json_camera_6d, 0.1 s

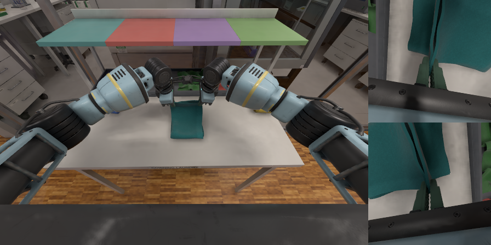R 78 -96 638, -15 38 91, 0 -92 38, 5. L -54 -90 629, 15 38 91, 0 92 -38, 5. Base. Head 0 52. Camera 1337, 0 -62 -78
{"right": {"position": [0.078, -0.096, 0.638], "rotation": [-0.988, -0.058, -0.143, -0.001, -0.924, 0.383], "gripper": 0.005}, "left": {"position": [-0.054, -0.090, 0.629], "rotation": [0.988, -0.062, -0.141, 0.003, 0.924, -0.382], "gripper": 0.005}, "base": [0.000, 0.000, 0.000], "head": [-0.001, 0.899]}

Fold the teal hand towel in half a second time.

{"right": {"position": [0.079, -0.097, 0.638], "rotation": [-0.988, -0.058, -0.141, 0.000, -0.924, 0.383], "gripper": 0.004}, "left": {"position": [-0.055, -0.090, 0.630], "rotation": [0.988, -0.061, -0.138, 0.003, 0.923, -0.386], "gripper": 0.000}, "base": [0.000, 0.000, 0.000], "head": [-0.001, 0.898]}
